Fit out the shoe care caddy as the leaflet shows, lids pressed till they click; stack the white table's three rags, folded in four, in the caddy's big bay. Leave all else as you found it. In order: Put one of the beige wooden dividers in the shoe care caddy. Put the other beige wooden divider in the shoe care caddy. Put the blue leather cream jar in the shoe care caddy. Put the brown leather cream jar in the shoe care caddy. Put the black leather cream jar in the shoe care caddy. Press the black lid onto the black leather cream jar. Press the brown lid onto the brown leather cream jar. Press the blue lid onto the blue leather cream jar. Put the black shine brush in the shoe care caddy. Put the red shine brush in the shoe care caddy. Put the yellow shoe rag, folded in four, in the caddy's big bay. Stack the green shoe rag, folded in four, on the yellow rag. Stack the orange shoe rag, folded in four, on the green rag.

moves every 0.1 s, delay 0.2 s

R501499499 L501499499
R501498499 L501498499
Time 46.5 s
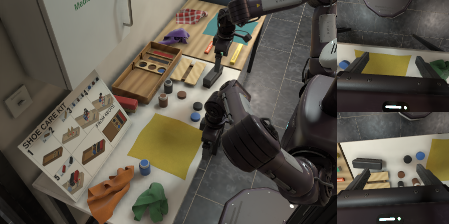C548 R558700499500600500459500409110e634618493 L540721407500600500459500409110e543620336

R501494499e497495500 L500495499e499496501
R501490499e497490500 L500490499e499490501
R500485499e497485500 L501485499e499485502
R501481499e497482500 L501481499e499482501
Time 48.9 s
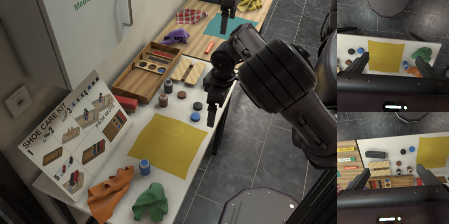C548 R558654500500600500459500409110e634574492 L540674407500600500459500409110e544576335

R501480499e497480500 L501480498e499480501
R501480498e497480500 L500481498e499480502
R501483498e496481502 L500483499e498482503
R501487499e496485502 L501487499e497485504
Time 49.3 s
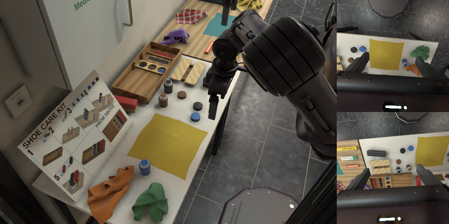C548 R558645500500600500459500409110e634565492 L540666407500600500459500409110e544567335

R501493499e496491501 L501493499e498491503
hold
hold
hold
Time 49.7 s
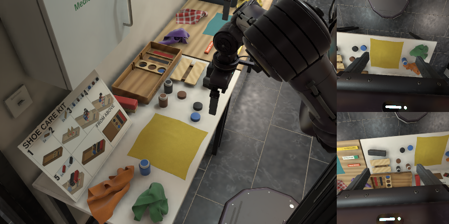C548 R558640500500600500459500409110e634558493 L540661407500600500459500409110e543560336

hold
hold
R503498502
R507499509501502501500
R512500517502504502500
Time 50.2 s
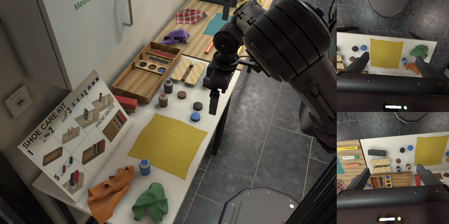C548 R558640500500600500459500409110e634558493 L540661407500600500459500409110e543560336

R519501524503506502500
R526503529503507502500
R532507532503508502500
R537512533502508502500 L501499499
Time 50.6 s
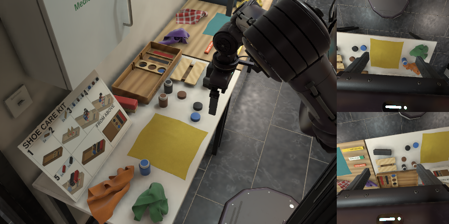C548 R564641509498600503453502412110e640560495 L540661407500600500459500409110e543560336

R541518532502508501500e531523515
R543526527501507500500e531528516
R541533520500505499500e530532515
R535538513499503500500e527537515
